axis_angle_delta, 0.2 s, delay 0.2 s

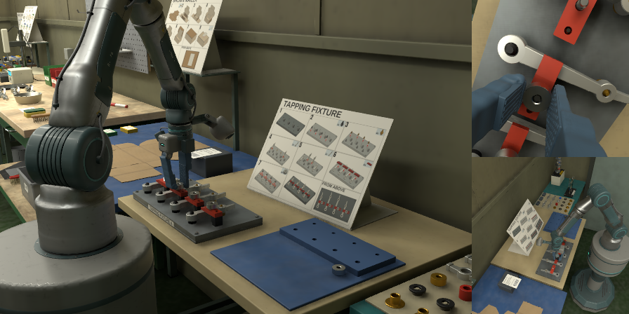R 437 238 66, 0 0 -100, 100 4 0, 26. Base. Camera -344 -984 560, 60 75 -28, 78 -63 -3

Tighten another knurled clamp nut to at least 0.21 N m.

position: -0.1 -0.4 0.0; rotation: -0.02 0.01 -1.00 22.4; gripper: 0.0
base: 0.0 0.0 0.0
